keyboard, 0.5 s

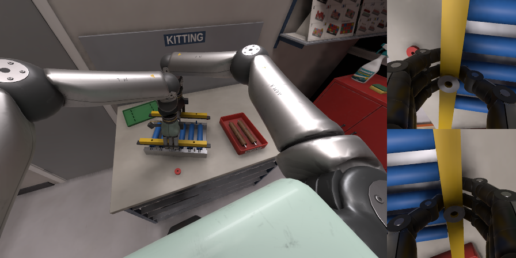R -82 518 548, 0 99 11, 6 -11 99, 14, tips 0 -16 144, 23 16 146, 0 16 146, -23 16 146. L -95 518 354, 0 99 -11, 6 11 99, 13, tips 0 16 143, 23 -16 146, 0 -16 146, -23 -16 146. Base. Head -22 49. Camera 1478, 0 76 65, 100 0 0

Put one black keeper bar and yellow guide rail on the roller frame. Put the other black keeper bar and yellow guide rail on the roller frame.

R> f6 x14 L> x13
